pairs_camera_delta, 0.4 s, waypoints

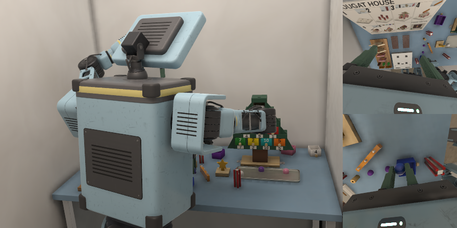R 92 238 1590, 8 96 28, -28 29 -92, 26. L -91 -164 1812, 8 96 28, 83 9 -55, 110. Base. Camera 765, -8 -96 -28

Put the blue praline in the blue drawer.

R: position x=-27 y=+19 z=+0 rotation rx=+0.7 ry=+4.2 rz=+1.5 grip=-3 | L: position x=+0 y=+0 z=+0 | base forward=+0 left=+0 turn_left=+0.0
